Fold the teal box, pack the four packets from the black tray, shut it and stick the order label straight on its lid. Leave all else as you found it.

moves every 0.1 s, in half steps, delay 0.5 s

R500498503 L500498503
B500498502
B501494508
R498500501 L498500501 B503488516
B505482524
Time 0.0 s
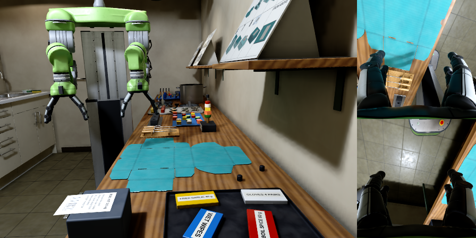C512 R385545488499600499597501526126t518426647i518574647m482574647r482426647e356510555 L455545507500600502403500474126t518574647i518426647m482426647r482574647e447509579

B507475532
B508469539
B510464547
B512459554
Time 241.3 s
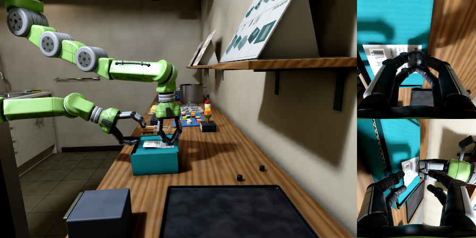C512 R461554463590544505544410503048t518468647i518532646m482532646r482468646e334519430 L489565464505600499600495506000t518505646i518494646m482493646r482504646e415488488

R464474416490496513500t500498500 L450516499
R481474400488494514500t500497500i500503500m500503500r500497500 L450516499
R492474391488494514500 L450516499
R495474388487494516500t500497500i500503500m500503500r500497500 L450518499
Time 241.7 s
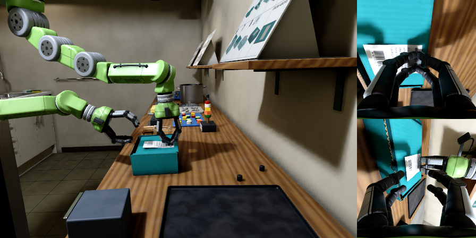C512 R453552459588547504547412503049t518468647i518532646m482532646r482468646e328519428 L488565464508600499600492506000t518506647i518495646m482493646r482504646e412492489

R493474388487494516500 L452518500
R492474397488494514500 L452520500
R493484434493496511500 L450518499
L449518500
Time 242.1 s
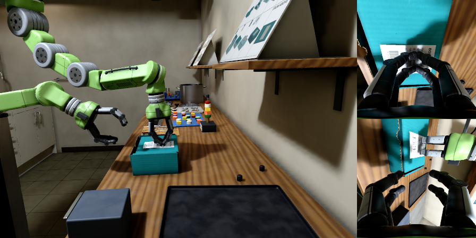C512 R446546439582556504556418512055t518464647i518535646m482535646r482464646e318516421 L479565464509600499599491506000t518506647i518496646m482494645r482505646e402504490

R499500498498500501500 L450516499
L454516501
L467514501
hold
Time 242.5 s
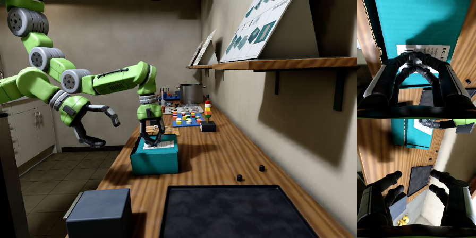C512 R445542420577564504562424520059t518462647i518537646m482537646r482463646e319513419 L472566464509600499599491506000t518506647i518495646m482493646r482505646e396508491

R500500500
hold
L492514499
L496514488
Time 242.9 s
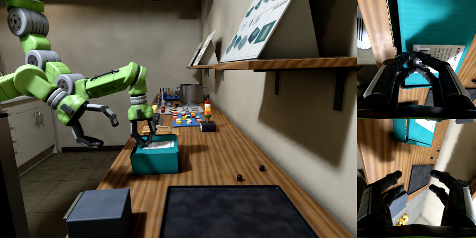C512 R445542419576565503563425521059t518462647i518537646m482537646r482463646e319513419 L464566463509600499599491505000t518506647i518495646m482493646r482505646e388513493

L501514476
L520514477i500509496m500509496r500491496
L538512487i500511495m500510496r500490496
L553512496
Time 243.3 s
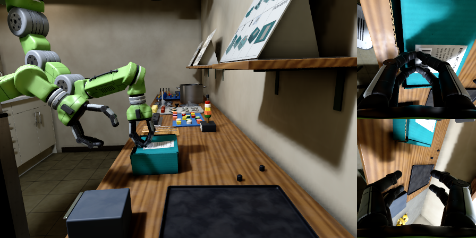C512 R445542419576565503563425521059t518462647i518537646m482537646r482463646e319513419 L464566463508600499600492505000t518506647i518495646m482493646r482505646e389513493

L558510502
L556510506
L556510509
L556510509
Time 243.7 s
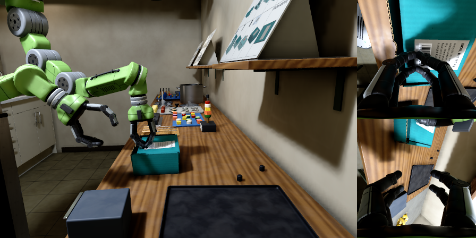C512 R445542419576565503563425521059t518462647i518537646m482537646r482463646e320513419 L467566460507600499600493506000t518504646i518493646m482493646r482504646e391511491

L553512509
L538510518
L521510529
L502510537
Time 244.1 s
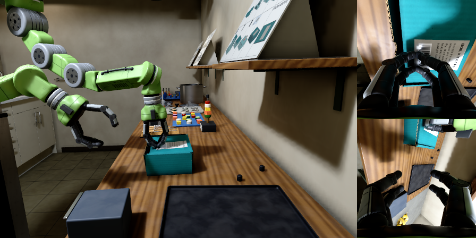C512 R445542418576565503563425521059t518462647i518537646m482537646r482463646e320513419 L478566459507600499600494506000t518504646i518493646m482493646r482504646e402503488

L480510536
L456510525
L442510511
L434510501
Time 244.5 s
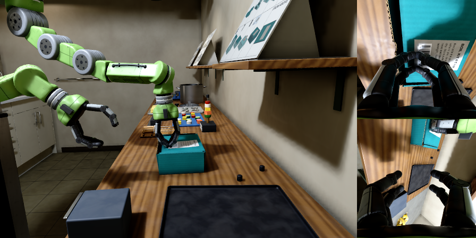C512 R445542418576565503563425521059t518462647i518537646m482537646r482463646e320513419 L488566461507600499600493506000t518504646i518493646m482493646r482504646e413491487

L435510498
L435510496r500489495
L436512497
L438510499
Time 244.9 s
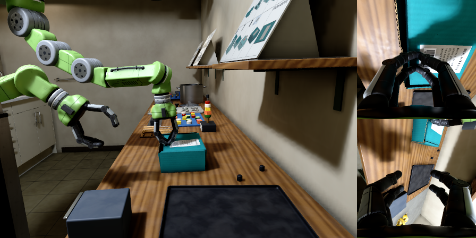C512 R445542419576565503563425521059t518462647i518537646m482537646r482463646e319513419 L483566467508600499600492506000t518505647i518494646m482493646r482505647e405501491

L439510500
L457510501
L478510502
hold
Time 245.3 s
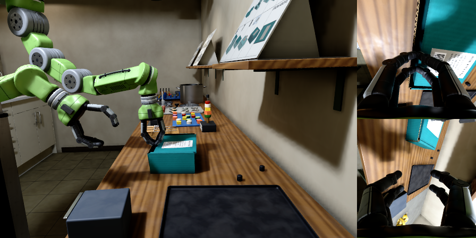C512 R445542419576565503563425521059t518462647i518537646m482537646r482463646e319513419 L472567466508600498600492506000t518505647i518494646m482494646r482504646e396508493

hold
L496478501
L492448503501498502500r500490496
L492428522500494497500t500496497i500507497m500506497r500493497e496492508
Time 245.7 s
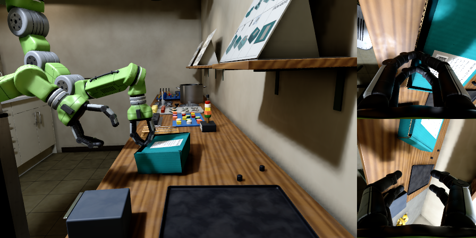C512 R445542419576565503563425521059t518462647i518537646m482537646r482463646e319513419 L464567466508600498599492506000t518505647i518494646m482494646r482504646e387514495

L482434548500488497500t500500499i500502499m500502499r500499499e487502518
L471446572499482496500t500508500i500493500m500493500r500508500
L462456587498476494500t500503500i500497500m500498500r500504500
L460462594497474492500t500507500i500493500m500493500r500508500
